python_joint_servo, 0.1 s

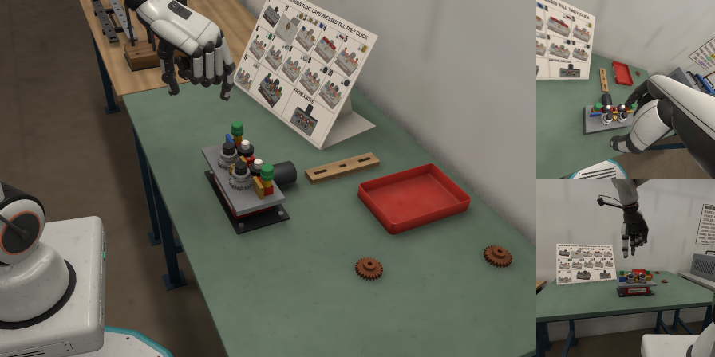R joints -48 -16 115 -63 87 56, 423 225 251, 0 0 -100, 91 -42 1, 55, tips 21 14 177, 22 119 179, 9 62 105, -14 57 94, -30 55 84. Torso joints 392. Base. Camera 358 -676 755, 17 75 -64, 98 -22 0
arm.servo_j([-0.845, -0.288, 2.006, -1.093, 1.515, 0.980])
arm.gripper.move(0.055)
arm.move_thumb(0.021, 0.014, 0.177)
arm.move_index(0.022, 0.119, 0.179)
arm.move_middle(0.009, 0.062, 0.105)
arm.move_ring(-0.014, 0.057, 0.094)
arm.move_little(-0.030, 0.055, 0.084)
torso.move(0.392)
base.move(0.000, 0.000, 0.000)

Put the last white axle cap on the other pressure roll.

arm.servo_j([-0.843, -0.286, 2.003, -1.088, 1.514, 0.976])
arm.gripper.move(0.078)
arm.move_thumb(0.021, -0.003, 0.177)
arm.move_index(0.022, 0.136, 0.179)
arm.move_ring(-0.014, 0.057, 0.093)
